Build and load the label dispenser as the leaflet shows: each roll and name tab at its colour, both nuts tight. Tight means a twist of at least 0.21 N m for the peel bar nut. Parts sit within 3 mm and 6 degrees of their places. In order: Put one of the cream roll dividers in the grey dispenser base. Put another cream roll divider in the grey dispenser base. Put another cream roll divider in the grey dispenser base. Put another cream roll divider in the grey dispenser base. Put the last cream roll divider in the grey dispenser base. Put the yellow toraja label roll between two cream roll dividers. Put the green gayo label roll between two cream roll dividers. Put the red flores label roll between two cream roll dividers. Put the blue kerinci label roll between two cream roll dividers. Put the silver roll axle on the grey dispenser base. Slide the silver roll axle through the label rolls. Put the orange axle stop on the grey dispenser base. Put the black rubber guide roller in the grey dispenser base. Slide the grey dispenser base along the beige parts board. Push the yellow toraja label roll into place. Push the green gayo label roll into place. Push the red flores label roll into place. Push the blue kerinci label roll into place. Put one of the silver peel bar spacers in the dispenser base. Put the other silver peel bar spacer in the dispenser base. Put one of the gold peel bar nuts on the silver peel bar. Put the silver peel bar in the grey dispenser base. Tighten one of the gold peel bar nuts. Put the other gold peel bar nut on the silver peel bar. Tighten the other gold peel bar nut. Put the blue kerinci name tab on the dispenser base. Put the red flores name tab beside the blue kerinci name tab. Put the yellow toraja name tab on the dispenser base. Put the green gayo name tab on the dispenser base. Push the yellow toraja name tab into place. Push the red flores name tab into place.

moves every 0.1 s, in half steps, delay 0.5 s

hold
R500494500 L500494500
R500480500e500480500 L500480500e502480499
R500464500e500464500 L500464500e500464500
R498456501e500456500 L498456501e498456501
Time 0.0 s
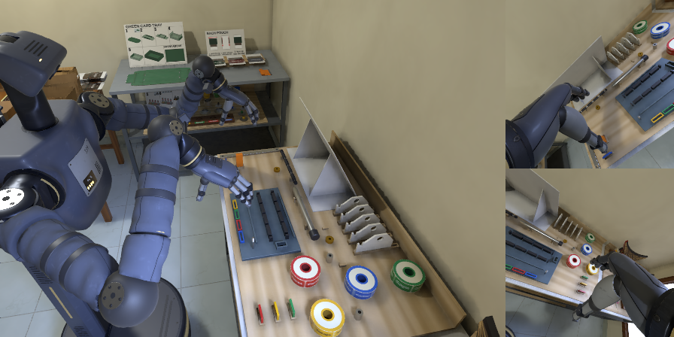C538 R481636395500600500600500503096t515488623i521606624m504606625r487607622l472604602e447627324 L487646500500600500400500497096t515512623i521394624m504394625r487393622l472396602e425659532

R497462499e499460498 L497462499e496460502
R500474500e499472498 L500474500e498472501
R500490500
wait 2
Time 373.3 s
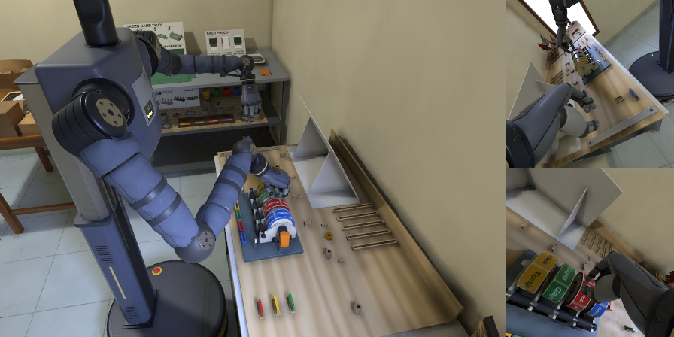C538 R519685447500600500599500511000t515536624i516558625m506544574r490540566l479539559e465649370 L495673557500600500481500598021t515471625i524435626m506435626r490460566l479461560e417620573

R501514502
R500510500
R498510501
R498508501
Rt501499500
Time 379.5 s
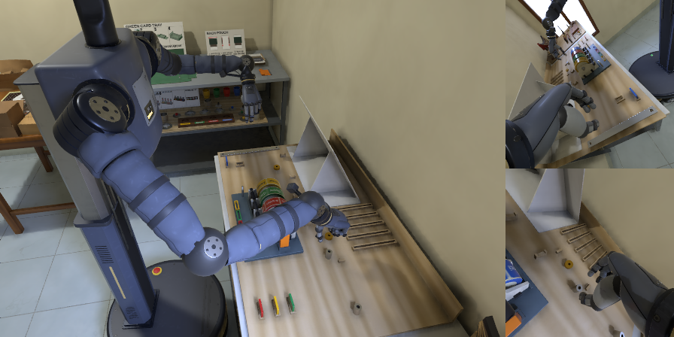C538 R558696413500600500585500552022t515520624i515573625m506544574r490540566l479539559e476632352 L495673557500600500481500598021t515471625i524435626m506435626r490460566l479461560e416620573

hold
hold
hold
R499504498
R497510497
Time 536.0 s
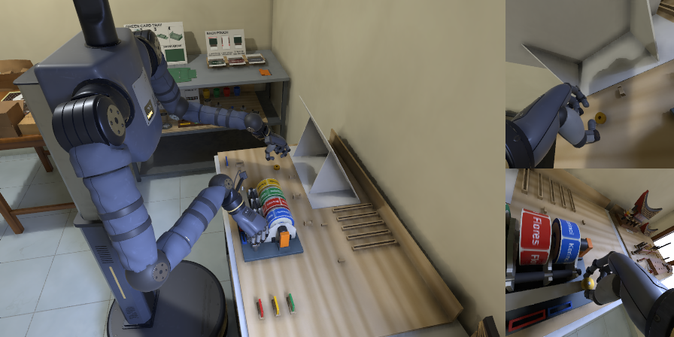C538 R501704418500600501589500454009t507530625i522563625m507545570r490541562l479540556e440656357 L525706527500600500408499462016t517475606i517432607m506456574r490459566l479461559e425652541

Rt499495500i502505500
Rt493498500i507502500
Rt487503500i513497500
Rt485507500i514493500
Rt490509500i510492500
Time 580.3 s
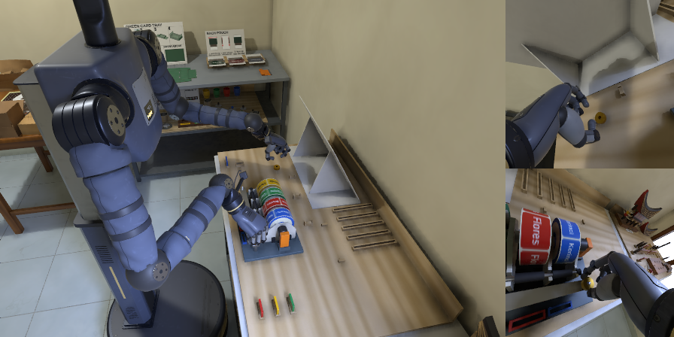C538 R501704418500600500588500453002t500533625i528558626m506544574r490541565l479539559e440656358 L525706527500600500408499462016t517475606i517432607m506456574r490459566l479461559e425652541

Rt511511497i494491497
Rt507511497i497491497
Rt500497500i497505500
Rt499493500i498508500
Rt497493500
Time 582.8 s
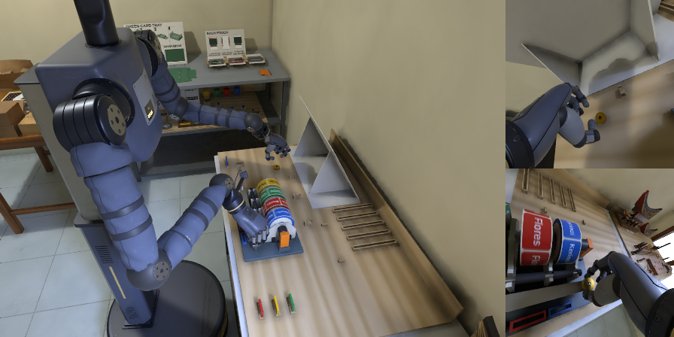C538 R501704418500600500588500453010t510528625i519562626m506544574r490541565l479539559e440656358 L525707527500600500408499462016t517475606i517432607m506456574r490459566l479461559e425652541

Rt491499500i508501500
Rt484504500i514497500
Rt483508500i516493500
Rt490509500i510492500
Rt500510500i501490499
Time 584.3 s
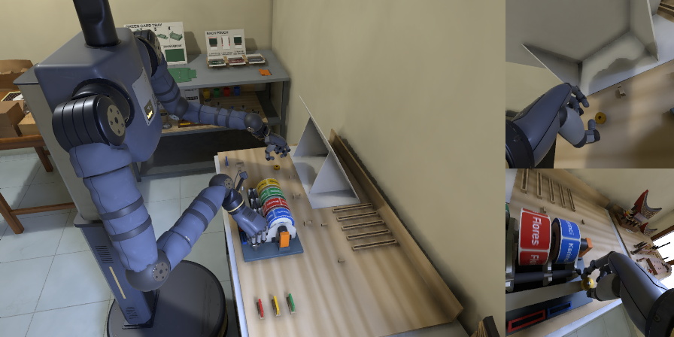C538 R501704418500600500588500453004t501532625i528558626m506544574r490541565l479539559e440656358 L525706527500600500408499462016t517475606i517432607m506456574r490459566l479461559e425652541

Rt510513496
Rt506498499i498504500
Rt506495500i498507500
Rt503495500
Rt495497500i505503500
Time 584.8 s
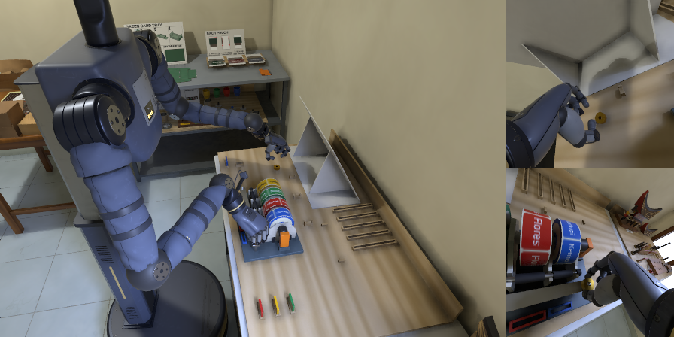C538 R501704418500600500588500453011t511528625i518563626m506544574r490541565l479539559e440656358 L525706527500600500408499462016t517475606i517432607m506456574r490459566l479461559e425652541

Rt487502500i512498500
Rt483507500i516494500
Rt486509500i512492500
Rt495510500i504491499
Rt505512499i496489498
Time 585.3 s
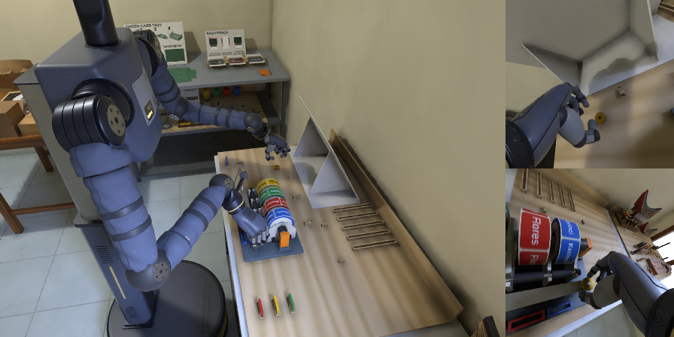C538 R501704417500600500588500453019t516523625i515569626m506544574r490541565l479539559e440656358 L525706527500600500408499462016t517475606i517432607m506456574r490459566l479461559e425652541

Rt511513499i493487497
Rt511508500i494491498
Rt511506500
Rt511506499i494493497
Rt512507498i493493496
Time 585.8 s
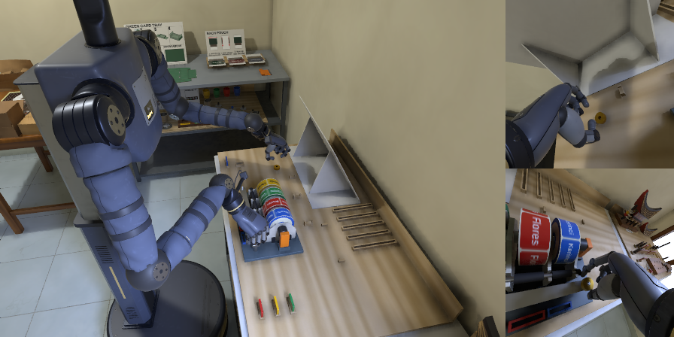C538 R501704418500600500588500453005t498532625i532560625m506544574r490541565l479539559e440656358 L525706527500600500408499462016t517475606i517432607m506456574r490459566l479461559e425652541

Rt514507498i493493496
Rt516508498i493493496
Rt516509498i494492497
Rt515509498i494491497
Rt515510497
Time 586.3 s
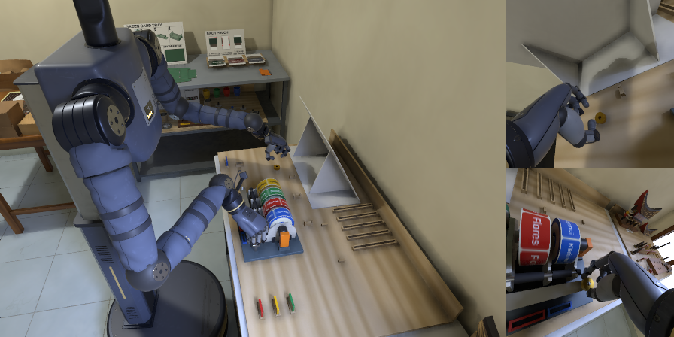C538 R501704418500600500588500453003t501533624i527558626m506544574r490541565l479539559e440656358 L525706527500600500408499462016t517475606i517432607m506456574r490459566l479461559e425652541

Rt512496501i497503501
Rt510492501i499507501
Rt508492501i499508501
Rt499496500i503504500
R500502500t490500500i510501500
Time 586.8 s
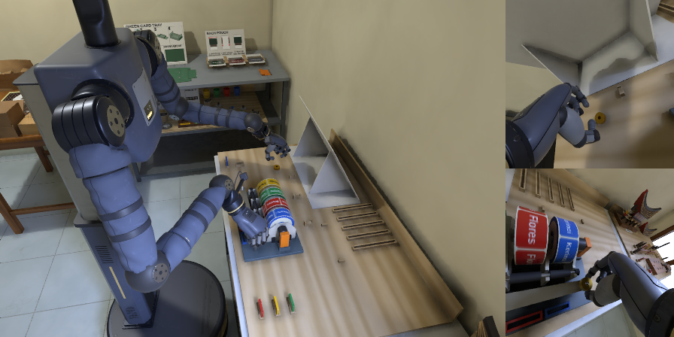C538 R501704416500600499588500453007t506531624i516562625m506544574r490541565l479539559e440656357 L525706527500600500408500462016t517475606i517432607m506456574r490459566l479461559e425652541

Rt483505500i515495500
Rt484508500i515492500
Rt492509500i508491499
Rt502511500i499490498
Rt509513499i493488497
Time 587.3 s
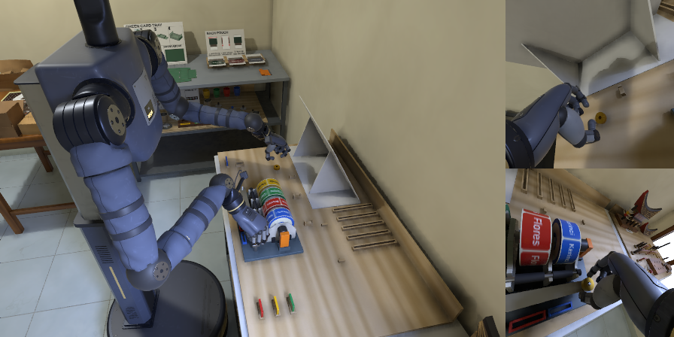C538 R501704418500600500588500453019t515522625i517570626m506544574r490541565l479539559e440656358 L525707527500600500408499462016t517475606i517432607m506456574r490459566l479461559e425652541

Rt510512499i492488497
Rt511507500i495493498
Rt511506499i495493497
Rt512507499i494493497
Rt513507498i493493497
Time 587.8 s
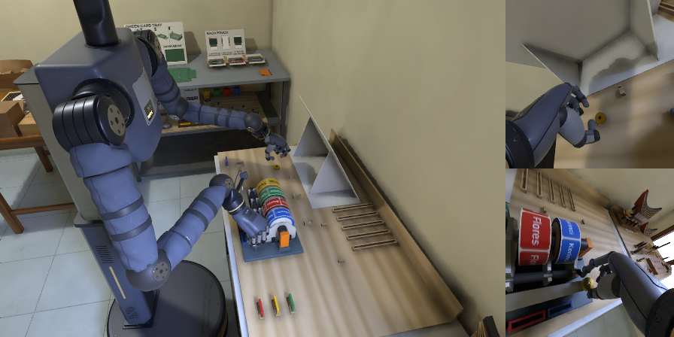C538 R501704418500600500588500453004t499532625i531558625m506544574r490541565l479539559e440656358 L525707527500600500408499462016t517475606i517432607m506456574r490459566l479461559e425652541

Rt512509497i493493497
Rt511510496i493493496
Rt511511496i494492496
Rt510512497i495491497
Ri497491497
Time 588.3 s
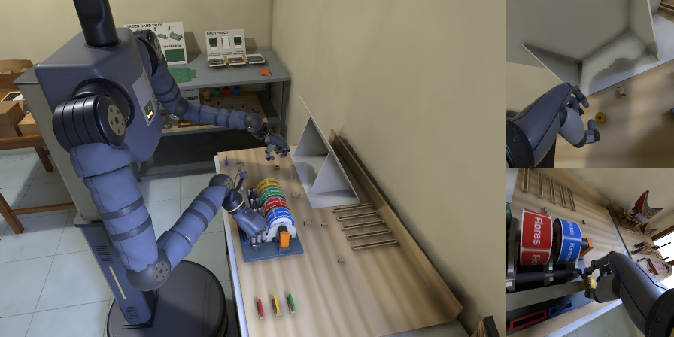C538 R501704418500600500588500453006t505531625i526559626m506544574r490541565l479539559e440656358 L525707527500600500408499462016t517475606i517432607m506456574r490459566l479461559e425652541

Rt501507498i499495498
Rt500498500i499503500
Rt500493500i498507500
hold
Rt499496500
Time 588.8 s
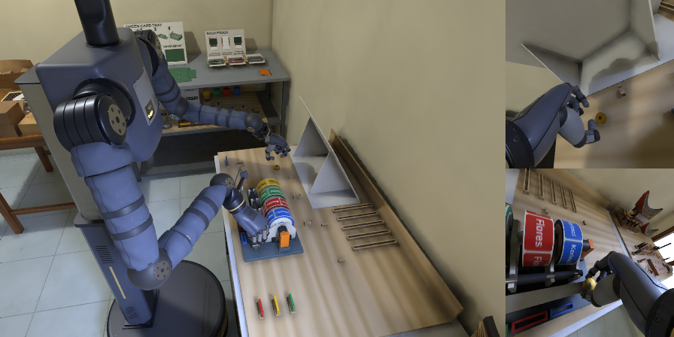C538 R502704418500600500589500454010t517529625i517562625m506544574r490541565l479539559e441656358 L526707527499600500408499462016t517475606i517432607m506456574r490459566l479461559e425652541

Rt498498500i500502500
Ri501501500
Rt501500500i500499500
Rt500501500i500501500
Rt499501500m500499500r500499501l500500501
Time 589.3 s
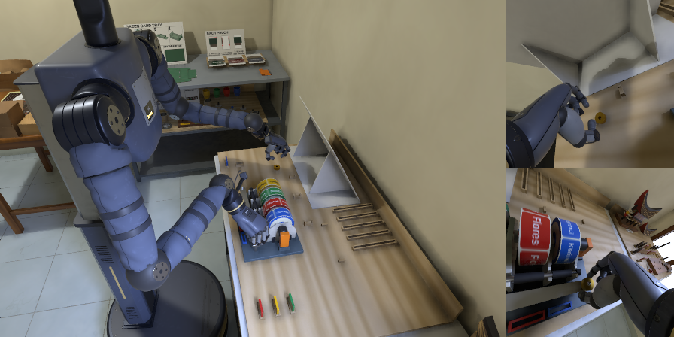C538 R501704417500600500588500453019t517522625i514569625m506544574r490541565l479539559e440656358 L525706527500600500408499462016t517475606i517432607m506456574r490459566l479461559e425652541

hold
Rt499498500i500503500
hold
R500502500
hold
R500502500
hold
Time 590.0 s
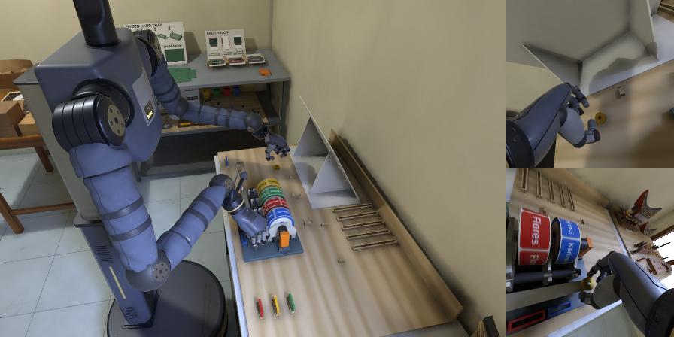C538 R501704417500600500588500453020t515522625i515571626m506544574r490540566l479539560e440656358 L525706527500600500408499462016t517475606i517432607m506456574r490459566l479461559e425652541

hold
R500502500
hold
hold
R500500500
R501502502
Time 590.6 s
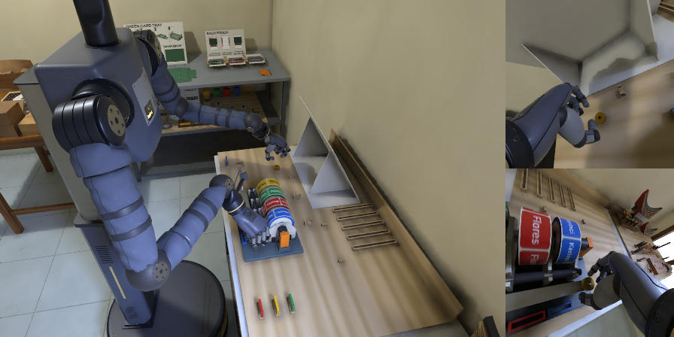C538 R501705418500600500588500453023t515520625i515573626m506544574r490540566l479539560e440656358 L525706527500600500408499462016t517475606i517432607m506456574r490459566l479461559e425652541

hold
hold
R500502500
hold
hold
hold
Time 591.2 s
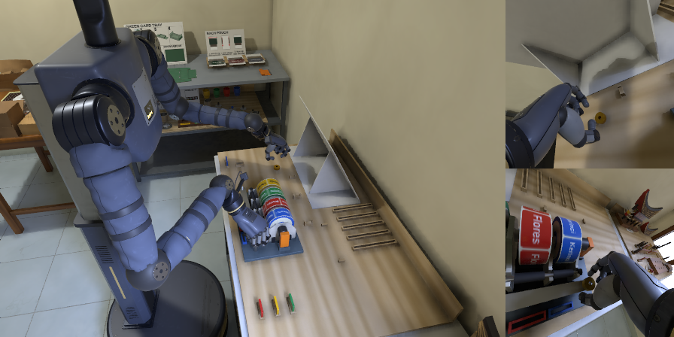C538 R501705418500600500588500453023t515520625i515573626m506544574r490540566l479539560e440656358 L525706527500600500408499462016t517475606i517432607m506456574r490459566l479461559e425652541

R499498498
R499496498
R499496498
R500496500
R500496500
R500496500
hold
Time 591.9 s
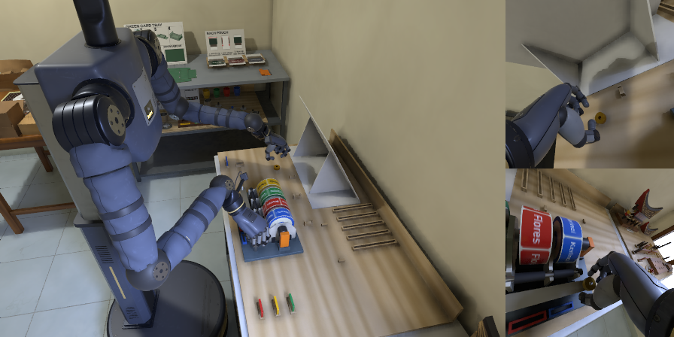C538 R501705418500600500588500453023t515520625i515573626m506544574r490540566l479539560e440656358 L525706527500600500408499462016t517475606i517432607m506456574r490459566l479461559e425652541

hold
hold
Rt500507500i500495500
hold
Rt500507500i500494500
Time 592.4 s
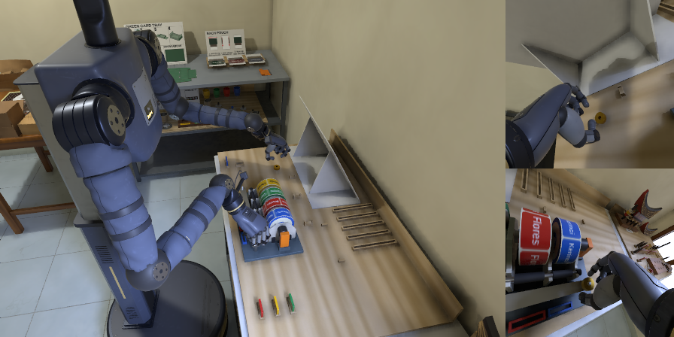C538 R501704418500600500588500453023t515520625i515573626m506544574r490540566l479539560e440656358 L525706527500600500408499462016t517475606i517432607m506456574r490459566l479461559e425652541

Rt500501500i500494500
Rt500501499i500494500
Ri500494500
Rt500506499i500496499
Rt500511498i501492497m500500498r500500498l500500498
Rt501516496i502487495m500500497r500500497
Rm500500497l501500497
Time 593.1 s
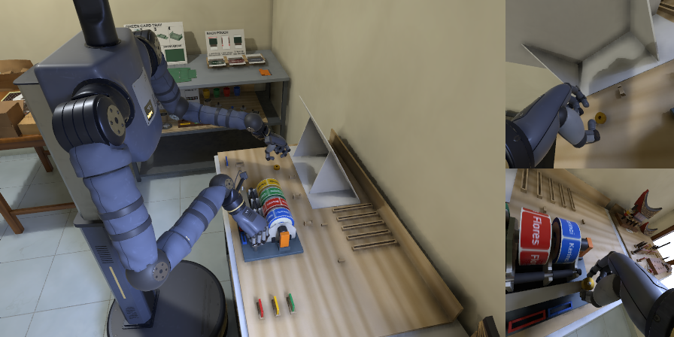C538 R501704418500600500588500453014t515526625i515567626m507543574r490540566l479539560e440656358 L525706527500600500408499462016t517475606i517432607m506456574r490459566l479461559e425652541

Rt501515496m500500497r500500497
Rm500500497r500500497l501501498
Rm500500497l500500498
Rm500500497r500500497l500500498
hold
Rm500500497r500501497l500501498
hold
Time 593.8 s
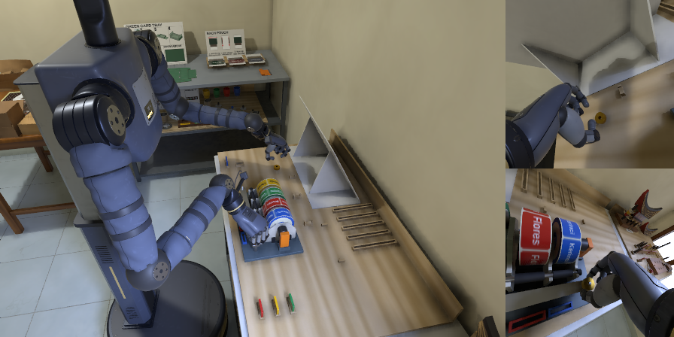C538 R501705418500600500588500453012t515527624i515564625m507544571r490540563l479540557e440656358 L525706527500600500408499462016t517475606i517432607m506456574r490459566l479461559e425652541

Rm500500497r500501498l500501498
hold
hold
Rm500501499r500501499l500501499
hold
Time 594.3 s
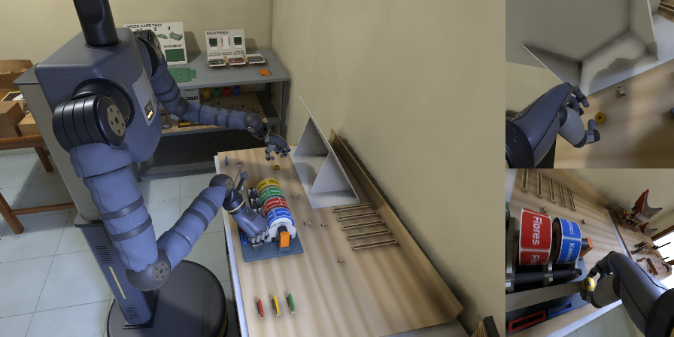C538 R501705418500600500588500453012t515527624i515564625m507544566r490541558l479540553e440656358 L525706527500600500408499462016t517475606i517432607m506456574r490459566l479461559e425652541

hold
Rr499501499
R500498500
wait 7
R499498498500506500500
R499498498500518500500
R500498500500528500500t501513497i502489497
R498498501500532500500t501509498i501494498
R497500499500532500500t501507499i501495499m500500501r500500501l501499501
R498500501500532500500i501494499m500500502r500500502
